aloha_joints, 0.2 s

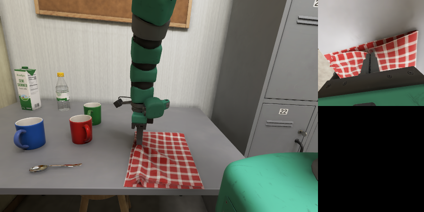R joints -14 16 -27 23 56 13 105, 458 313 50, 1 0 -100, 100 -6 1, 2. Torso joints 342. Camera -80 302 362, 95 -9 -31, -7 -99 8
[-0.239, 0.285, -0.477, 0.400, 0.981, 0.230, 1.837, 0.02, 0.342]

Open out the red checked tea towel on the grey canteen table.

[-0.174, 0.286, -0.489, 0.376, 0.919, 0.247, 1.888, 0.00, 0.342]
